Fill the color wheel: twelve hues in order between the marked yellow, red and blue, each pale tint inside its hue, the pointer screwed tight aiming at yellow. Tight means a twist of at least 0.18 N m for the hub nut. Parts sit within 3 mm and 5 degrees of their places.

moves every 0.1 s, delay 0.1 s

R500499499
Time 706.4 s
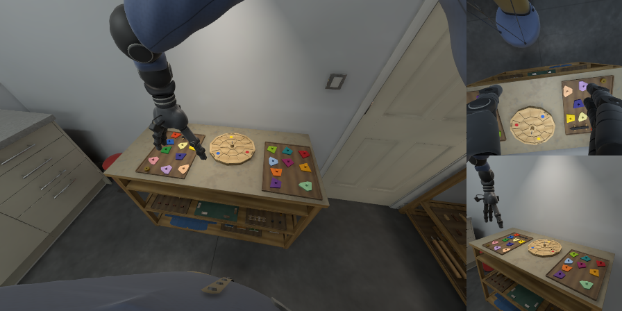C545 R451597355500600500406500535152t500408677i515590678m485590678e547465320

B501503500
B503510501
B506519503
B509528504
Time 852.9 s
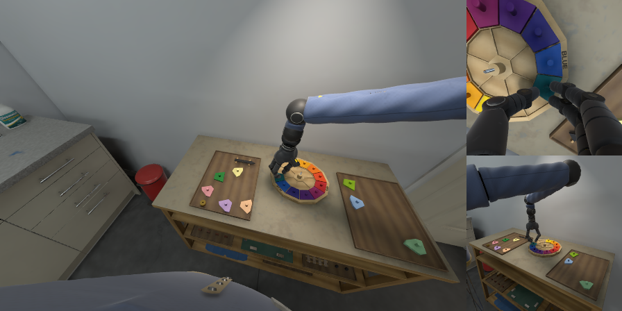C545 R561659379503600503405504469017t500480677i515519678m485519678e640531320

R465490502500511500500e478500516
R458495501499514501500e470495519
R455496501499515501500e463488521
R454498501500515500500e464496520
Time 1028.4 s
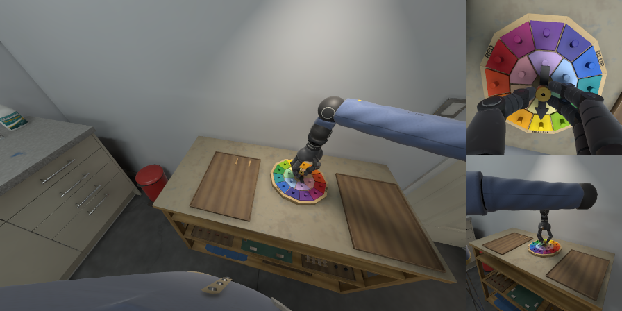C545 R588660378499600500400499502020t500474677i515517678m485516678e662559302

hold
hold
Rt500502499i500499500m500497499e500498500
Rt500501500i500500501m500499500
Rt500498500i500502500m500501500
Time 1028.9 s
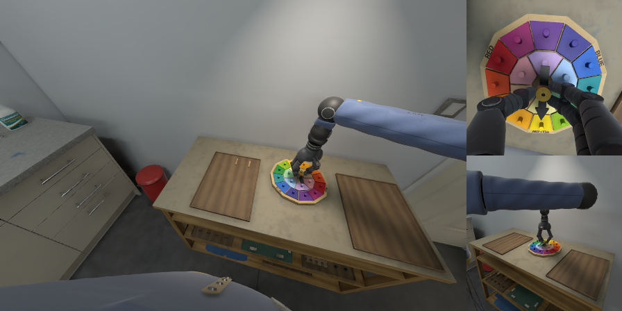C545 R588661378499600500400499502021t500473677i515518678m485516679e662559302

R499499499t500497500i500503500m500503500
Rt500496500i500504500m500504500
Rt500498500i500503500
Rt500501500i500502500
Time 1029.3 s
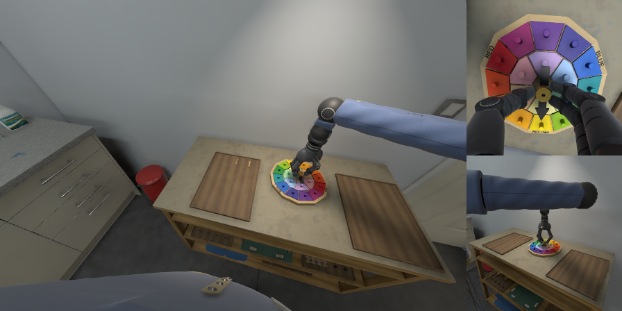C545 R588661378499600500400499502027t500470677i515521678m485520679e662559302

Rt500504500i500504500m500506500
Rm500505499
Rt500502500
hold
hold
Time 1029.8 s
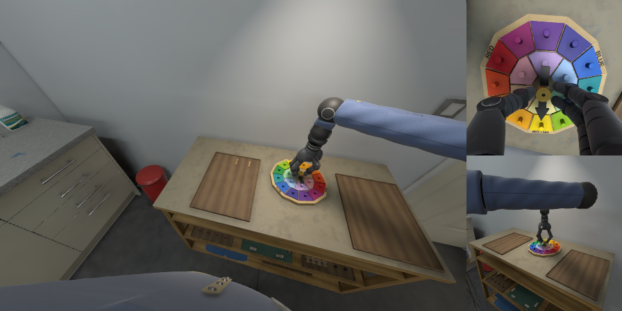C545 R588661378499600500400499502029t500473677i515525678m485525678e662559302

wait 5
R500498500i500495500m500495500e500495501
R501498500e500491501
R501498500i500495500m500495500e500495501
R499498500500501500500i500495500m500495500e500497500
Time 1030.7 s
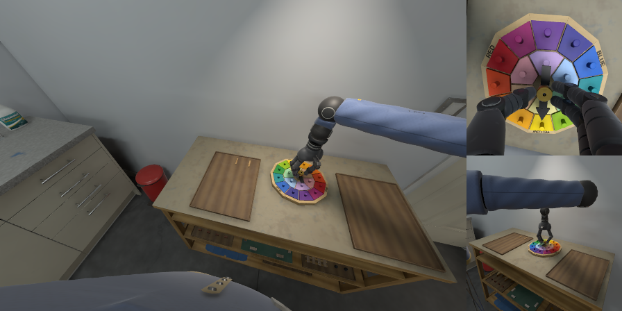C545 R589660379499600500400499502026t500473677i515521678m485521678e662556302

R499500499500504500500i500499500m500495500e500494500
R499498499500510500500m500495500
R499498499500518500500t500503499i500497499m500499499
R500499499500525500500t500506498i500494498m500497498
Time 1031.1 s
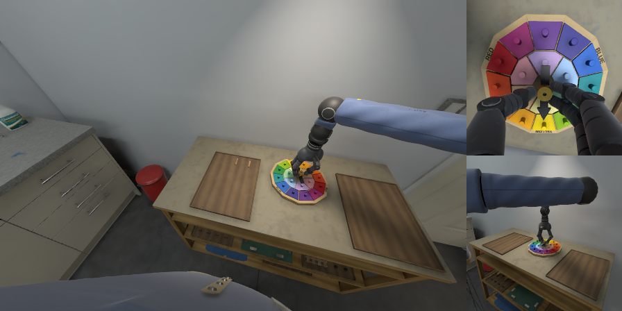C545 R589660379499600500400499509024t500473677i515520679m485519679e662554303

R500499499500531500500t500506498m500496498
R499499499500535499500
R498499499500536499500i500495498
R498499499500535500500
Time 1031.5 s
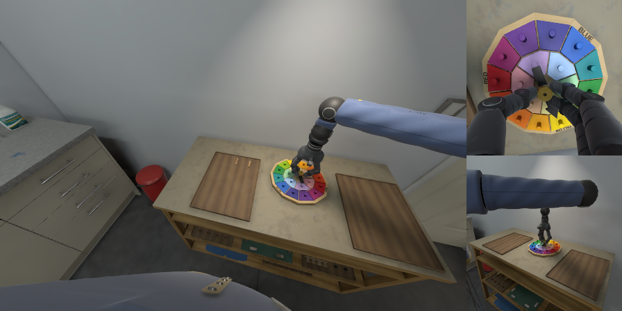C545 R589660379499600500414500551020t500476676i515519678m485519678e662557302

R498499499500535500500
R498499499500536500500
R498498499500536500500
R498498498500535500500
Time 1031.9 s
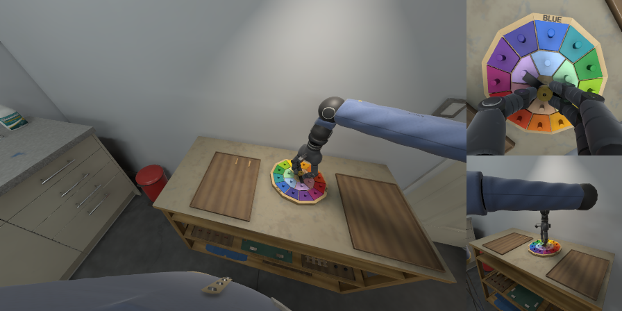C545 R589660379499600500459499591020t500476676i515518678m485518678e662561302

R498499498500532500500
R498498498499527500500
R498498499499519500500
R498498499500512499500m500494498
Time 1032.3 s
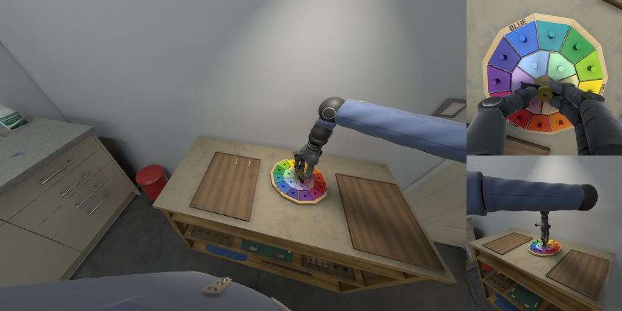C545 R589660378499600500503500600020t500476676i515518678m485519678e662560302

Ri500496499e491429507
R499499499500501500500e485404511
hold
R501497498i500499500m500495499
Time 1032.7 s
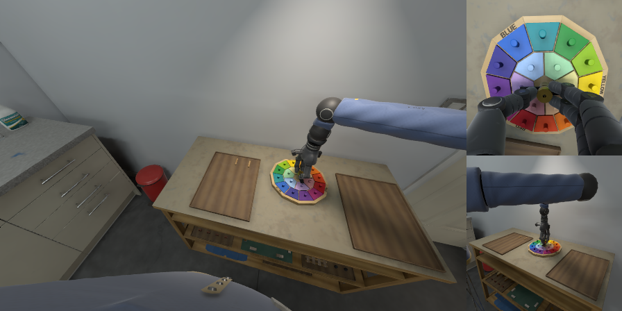C545 R588660378500600500510500599019t500476676i515516677m485519678e657538305

Rm500493498
Ri500498499m500494498
Rt500502499m500495498
Rt500501500i500499500m500498500
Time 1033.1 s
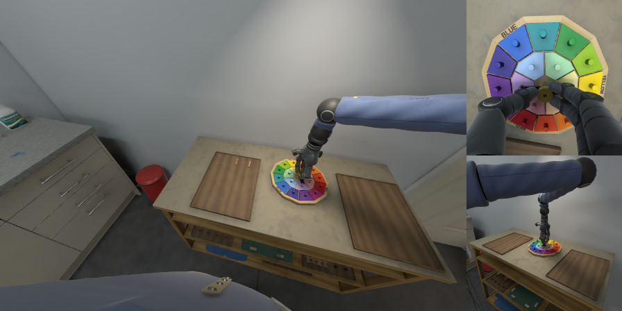C545 R589660378500600500510500599019t500477676i515517678m485520678e658535305

Rt500499500i500501500m500501500
Rt500498500i500502500m500502500
Rt500496500i500503500m500503500
Rt500495500i500504500m500504500
Ri500509500m500507500
Rt500499501i500509500m500505500
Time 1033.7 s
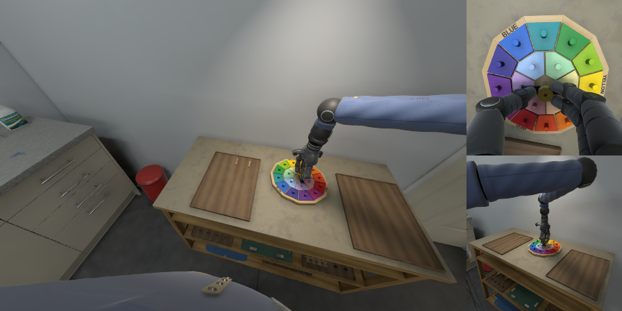C545 R589660378500600500510500599027t500473676i515521678m485524679e658535305

Rt500500501i500506500
Rt500500501i500501500
Rm500500499
R500499499
R501499499500499500500
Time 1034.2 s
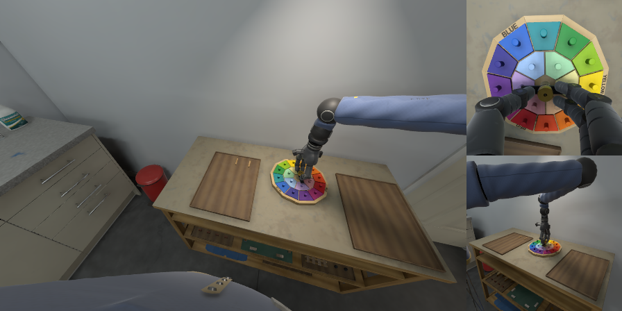C545 R589660378500600500510500599035t500471677i515529678m485528678e658535305

R501499499500494500500
R500499500500486500500
R499498500500473500500
R499498499500463500500e497490501
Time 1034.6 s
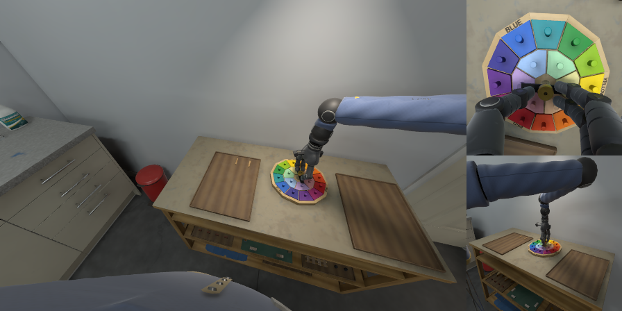C545 R589660378499600500500500600035t500471677i515528678m485528678e658535305

R499498499501457500500e496487501
R499498499501453500500e496489502
R499498500500452500500e496489502
R500499500500453500500e494489503
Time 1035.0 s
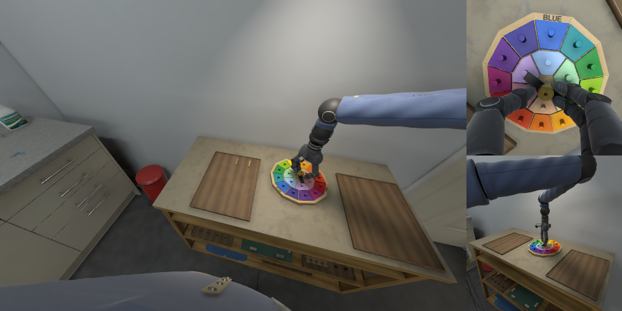C545 R589660378499600500440499580035t500471677i515528678m485528678e656530305

R499499500500453500500e494489503
R499498500500452500500e494489503
R499499500500452500500e493489504
R499498501500452500500e493488503
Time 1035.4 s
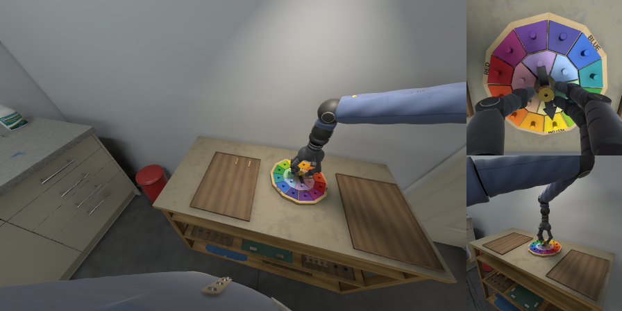C545 R590660378499600499401499512035t500471677i515528678m485528678e653522307

R499499501500452500500e492488503
R498499501501451500500e492488504
R498498500501451500500e491487504
R498497500500450500500e490486504
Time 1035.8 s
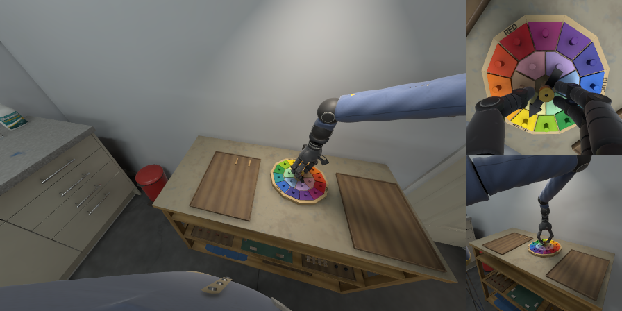C545 R589660379499600499414499450035t500471677i515528678m485528678e650517308

R498498500500450500500e490487504
R498498500500450500500e489486505
R498499500500450500500e489486505
R498499500500450500500e488487504
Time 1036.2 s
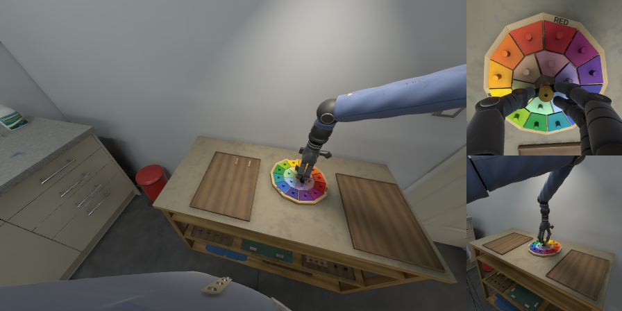C545 R589660379500600499481499402035t500471677i515528678m485528678e643509310

R498498500501450500500e487486504
R498499498500450501500e487486504
R498498499500450500500e486486505
R498499499500451500500e486487505
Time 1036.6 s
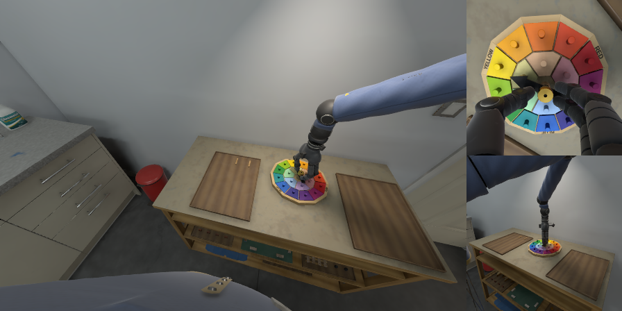C545 R589660379500600499546499411035t500471677i515528678m485528678e639503311

R498498499500451500500e485486505
R499498498501451500500e485486505
R498499498501451501500e485488504
R498498498500453501500e496498502
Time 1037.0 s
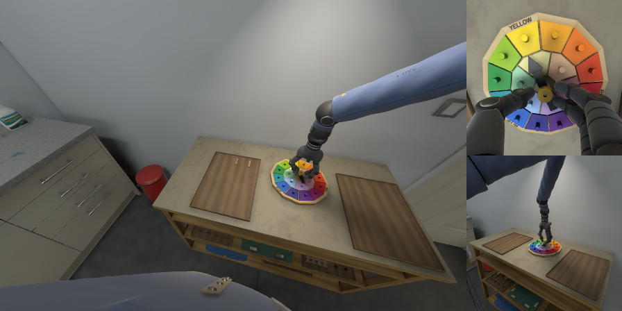C545 R589660378500600500594499467035t500471677i515528678m485528678e632496313

R499499498500457500500e516516497
R500499499500465500500e526526494
R500500498500476500500e522524495
R499498499500487500500e513516498
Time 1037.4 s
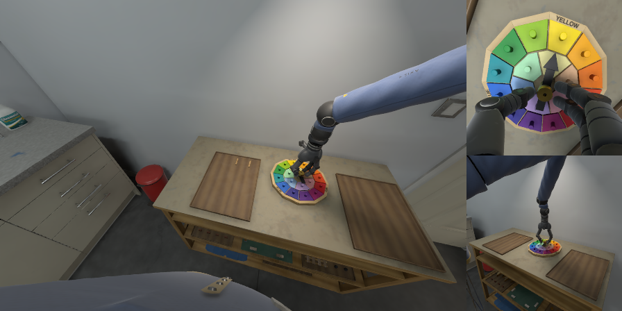C545 R589660378500600500595500530035t500471677i515528678m485528678e636499312

Re506509500
hold
R498499499500500500500
hold
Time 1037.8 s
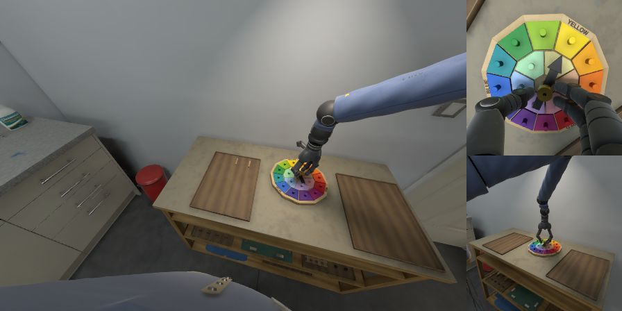C545 R589660378500600500591500541035t500471677i515528678m485528678e639502311

hold
R499498500
hold
hold
R499498500
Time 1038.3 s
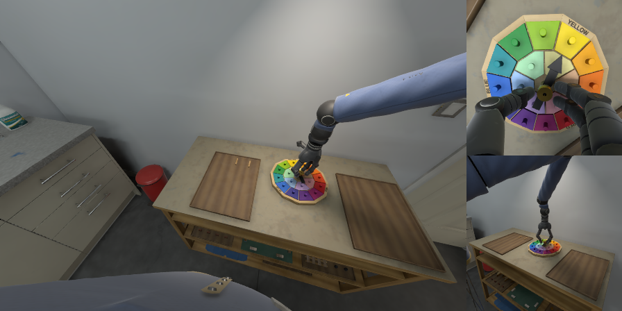C545 R589660378500600500591501541035t500471677i515528678m485528678e639502311

hold
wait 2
R498499499t500506500i500495500m500496500e503507501
R497499498e506510500
Rt500506500i500495500m500496500e505509500
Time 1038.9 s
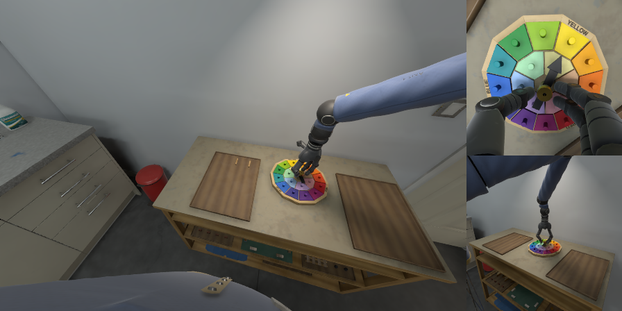C545 R589660378500600500591501541033t500472677i515527678m485527678e640503311

Rt500506500i500495500m500496500
R498499500500504499500t500501500i500495500m500496500e508513499
R498498500500510499500i500499500m500496501e517524497
R499499500500518500500t500502499i500499499m500501500e525537494
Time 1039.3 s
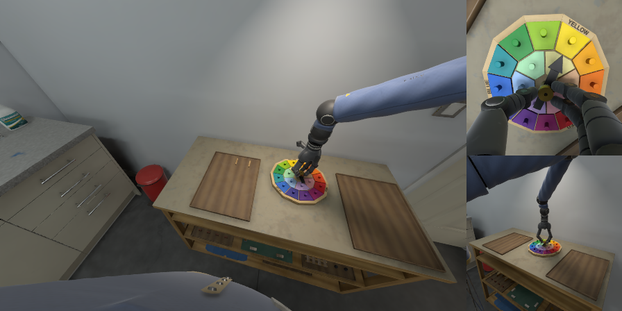C545 R588660378500600500592500539022t500478677i515522679m485522678e642506310

R499500500500525500500t500505498i500497498m500499499e523538494
R499500500500531500500t500508497i500495498m500496498e514528496
R498498501500534499500t500508498
R498498500500535499500
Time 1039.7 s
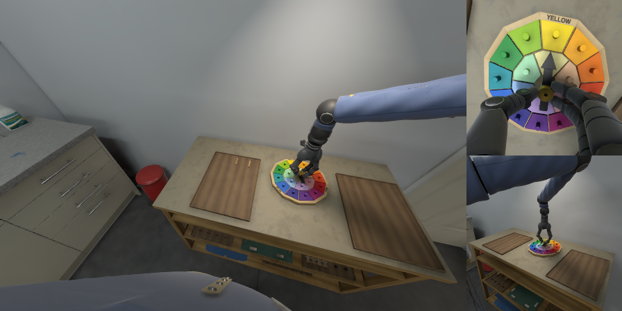C545 R588660378500600500600500497020t500478677i515521677m485522678e651520308

R499498500500536500500
R499498500500536500500i500495499
R500498500500535500500e504511500
R499498500500535500500e503510500
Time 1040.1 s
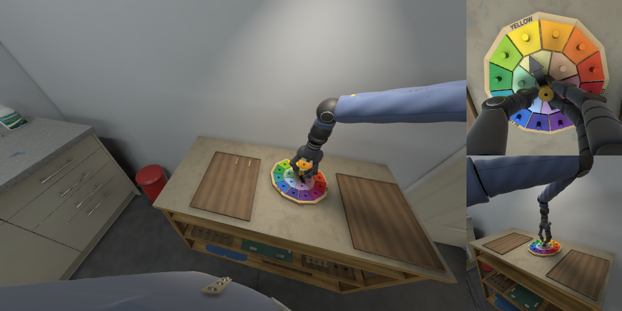C545 R588660378500600500584500446020t500479677i515521678m485522678e654525307

R499499500500535499500e503511500
R499499500500535499500e504513499
R500499500500535500500e504512499
R500499499500536500500e501505500
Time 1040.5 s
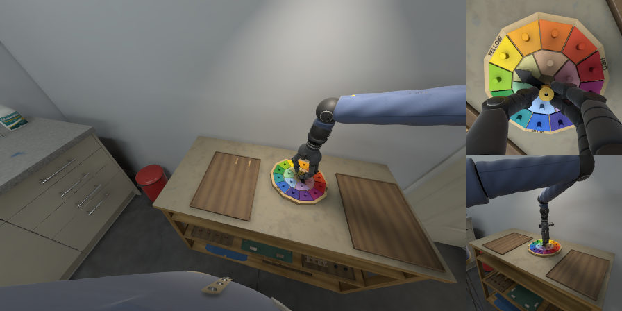C545 R588660379500600500545500411020t500479677i515521678m485521678e655529306

R500499499500536500500e500503501
R499498499500535500500
R499498499500535500500
R500498499499535500500
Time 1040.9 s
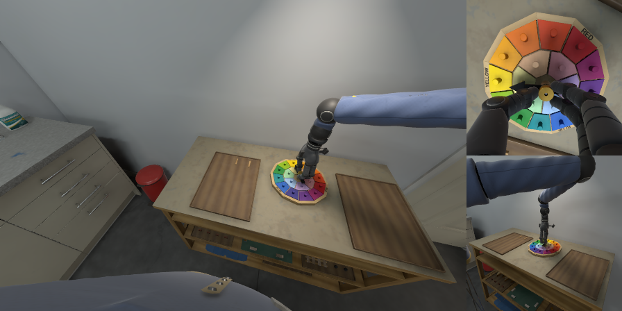C545 R589660379500600500492500400020t500479677i515521678m485521677e656532306

R499498499499535500500e502510500
R499498499500535500500e502509499
R499498499500536499500e503510499
R499498499500536500500e503512499
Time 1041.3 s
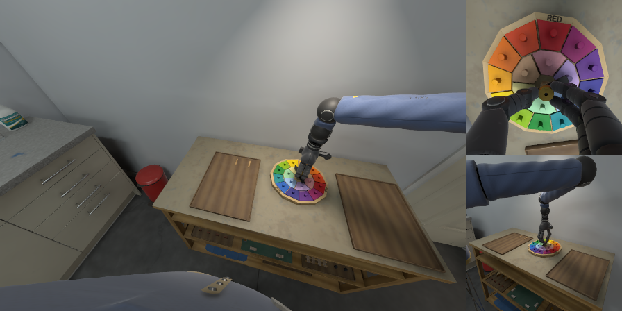C545 R589660379499600499448499414020t500479677i515521678m485521677e657535305

R499498499500535500500e500501500
R499498499500535500500e497493501
R498498499500535499500e499499501
R498498499500535500500e502508499
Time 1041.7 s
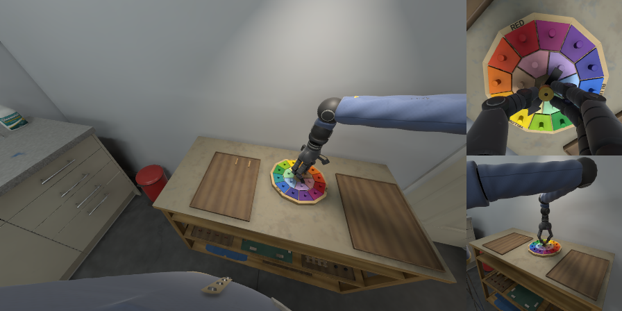C545 R589660379499600500411499454020t500479677i515521678m485521677e657534305

R499499499500535500500e502507499
R499498499500536500500e498496501
R498498499500536500500e497495502
R498499499500535500500e501504500
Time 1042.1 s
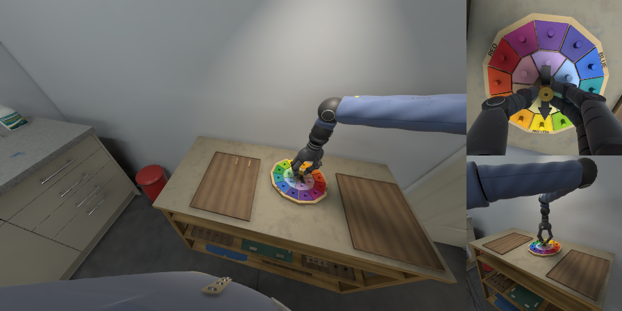C545 R589660379499600500400499506020t500479677i515521678m485521677e657534305

R498499499500535500500e503510499
R498499499500535500500e502509499
R498499499500535500500e500504500
R498499499500536500500e501504500
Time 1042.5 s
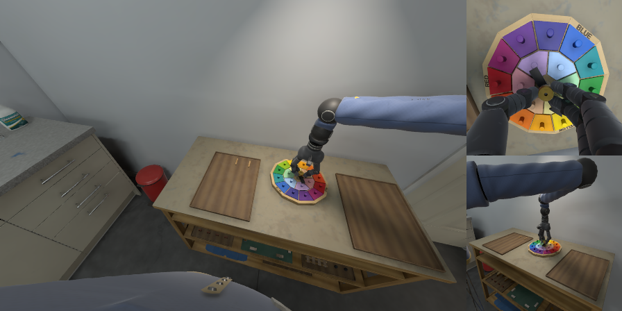C545 R589660378499600500421500561019t500479677i515521678m485521677e658535305

R498499499500536500500e499498501
R498499500500535500500e498494501
R498498500500534500500e500500500
R498498500500532500500e502507499
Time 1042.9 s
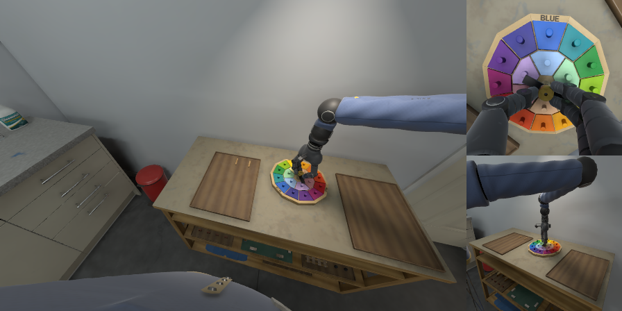C545 R589660378500600500458500591019t500479677i515521678m485521677e658534305

R498499500500528500500t500508497i500496499m500499500e502509499
R498498500500519500500
R498498501500511500500
R499498501500505500500
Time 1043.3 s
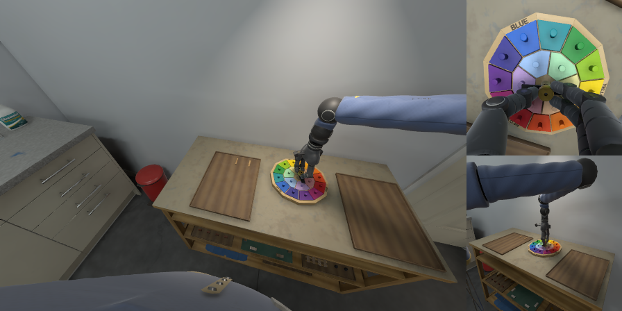C545 R589659378499600500498500600020t500479677i515521678m485521678e658536305

hold
hold
R499499499
R499499499500500500500
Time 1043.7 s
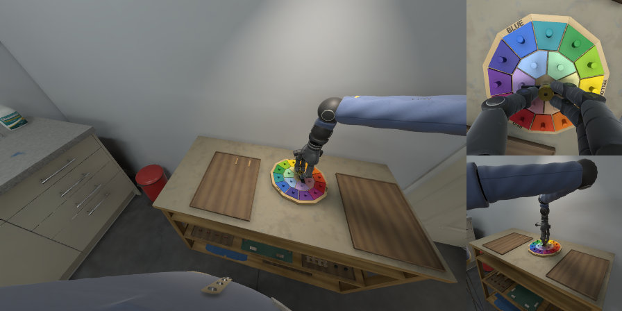C545 R589660378499600500501500600020t500479677i515521678m485521678e658536305

R499498500
hold
R499499499
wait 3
Rt500505498i500497499
Rt500501500i500499500m500499500
Rt500499500i500501500m500501500
Rt500498500i500502500m500503500
Rt500497500i500504500m500504500
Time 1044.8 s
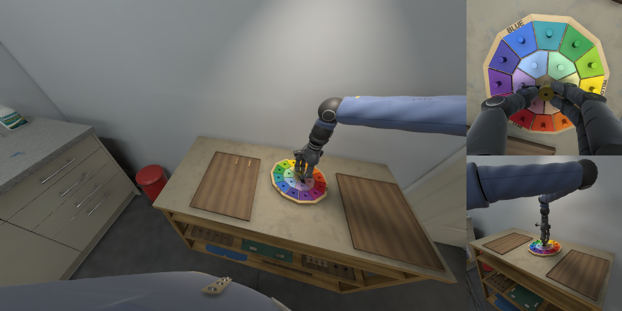C545 R589660378499600500501500600022t500478677i515522678m485522678e659537304

Rt500495500i500504500m500505500
Rt500494500i500505500m500504500
Ri500503499
hold
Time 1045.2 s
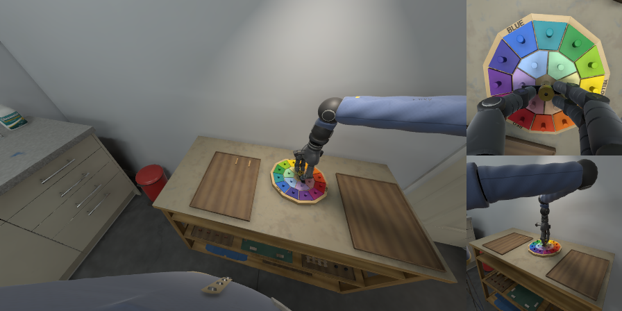C545 R589660378499600500501500600033t500471677i515528678m485527678e659537304

hold
R498498500500499500500
R498495501500493500500
R499493501501483499500
R500495500501469500500e497491501
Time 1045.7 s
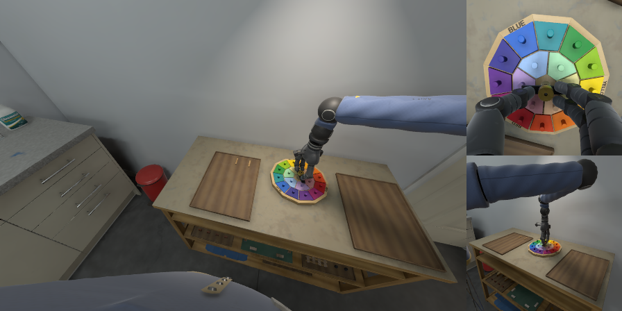C545 R589659378499600500494500600034t500471677i515528677m485528678e658535304

R499497500500457500500e496489502
R499498501500453500500e496489502
R500499501500452500500e496490502
R500499500500451500500e496489502
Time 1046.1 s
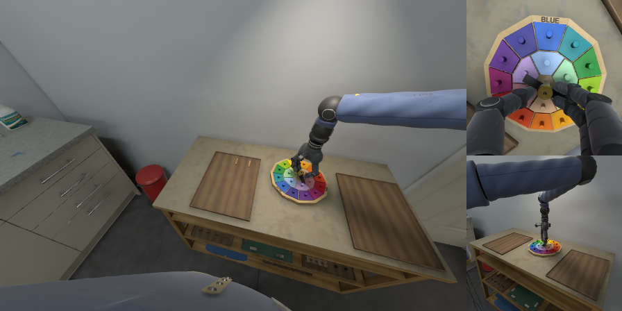C545 R589658379499600500443500582035t500471677i515528677m485528678e657531305

R499499500500452500500e495489502
R499498500500452500500e494489503
R498498500500451500500e494489503
R498498501501451500500e494488503
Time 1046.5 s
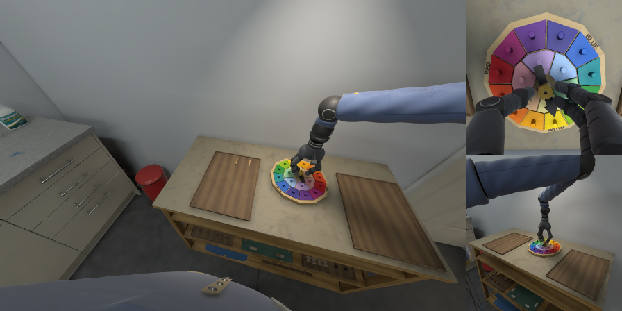C545 R589658379499600499401500513035t500471677i515528677m485528678e654523306

R498499501501452500500e493488503
R498498500500452500500e492488503
R498498500500452500500e492488504
R498498500500452500500e492487504
